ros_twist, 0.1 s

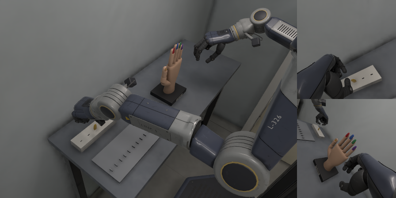R 386 -186 167, 24 14 -96, 78 56 28, 30, tips 15 24 124, 24 69 125, 6 69 125, -10 40 66, -21 39 59. L 543 270 77, 9 -12 -99, -99 -7 -8, 7, tips 17 -31 106, 18 -63 108, 6 -43 74, -10 -40 66, -21 -39 59. Base. Camera 153 576 650, 38 -61 -69, -80 -59 9

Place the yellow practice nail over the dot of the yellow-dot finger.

right_twist: {linear: {x: 0.000, y: 0.000, z: 0.000}, angular: {x: 0.00, y: 0.00, z: 0.00}}
right_gripper: {position: 0.030}
right_thumb: {thumb_x: 0.000, thumb_y: 0.000, thumb_z: 0.000}
right_index: {index_x: 0.000, index_y: 0.000, index_z: 0.000}
right_middle: {middle_x: 0.000, middle_y: 0.000, middle_z: 0.000}
right_ring: {ring_x: 0.000, ring_y: 0.000, ring_z: 0.000}
right_little: {little_x: 0.000, little_y: 0.000, little_z: 0.000}
left_twist: {linear: {x: 0.007, y: -0.007, z: -0.076}, angular: {x: 0.00, y: 0.00, z: 0.00}}
left_gripper: {position: 0.007}
left_thumb: {thumb_x: 0.000, thumb_y: 0.000, thumb_z: 0.000}
left_index: {index_x: 0.000, index_y: 0.000, index_z: 0.000}
left_middle: {middle_x: 0.000, middle_y: 0.000, middle_z: 0.000}
left_ring: {ring_x: 0.000, ring_y: 0.000, ring_z: 0.000}
left_little: {little_x: 0.000, little_y: 0.000, little_z: 0.000}
cmd_vel: {linear: {x: 0.000, y: 0.000}, angular: {z: 0.00}}
